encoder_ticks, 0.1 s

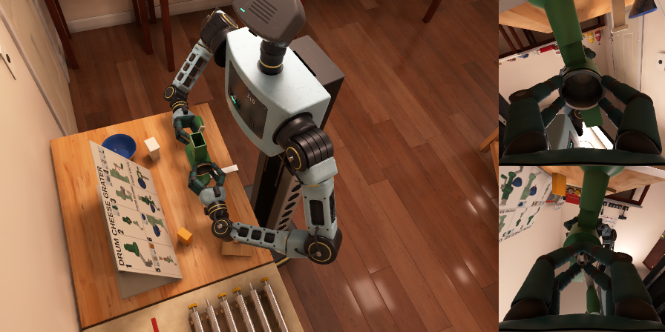R joints -44 47 -7 109 144 -65 129, 226 -139 136, 19 98 6, -96 19 -19, 0, tips 19 -3 130, 19 7 130, -19 9 131, -19 -6 131. L joints 1 44 -50 106 -47 53 -39, 247 -10 141, -18 -98 0, 94 -17 28, 50, tips 19 33 130, 19 -33 130, -19 -32 130, -19 33 130. Torso joints 840. Base. Camera 548 602 1301, -33 -41 -85, -86 51 8
1547,2578,1965,3286,3687,1307,3514,0,19,-3,130,19,7,130,-19,9,131,-19,-6,131,2060,2553,1475,3256,1515,2652,1604,50,19,33,130,19,-33,130,-19,-32,130,-19,33,130,840,0,0,2048

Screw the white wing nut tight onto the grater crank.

1548,2576,1965,3287,3684,1308,3508,31,19,-26,131,19,26,131,-19,27,131,-19,-27,131,2062,2552,1471,3257,1513,2648,1612,35,19,13,125,27,-1,119,-11,0,119,-11,0,118,840,0,0,2048
